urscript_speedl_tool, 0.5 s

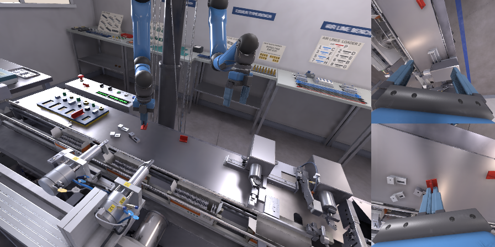R -140 535 732, 0 100 0, 100 0 2, 4. L 252 338 669, 2 98 -21, 82 10 56, 94. Base. Camera 1523, 7 58 81, 99 -12 0

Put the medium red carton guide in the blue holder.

speedl(in_tool([0.075, -0.217, -0.007, 0.04, -0.01, 0.17]), a=5) # right
rq_move(255) # right
speedl(in_tool([0.000, 0.000, 0.000, 0.00, 0.00, 0.00]), a=5) # left
rq_move(0) # left
set_base([0.000, 0.000, 0.000])
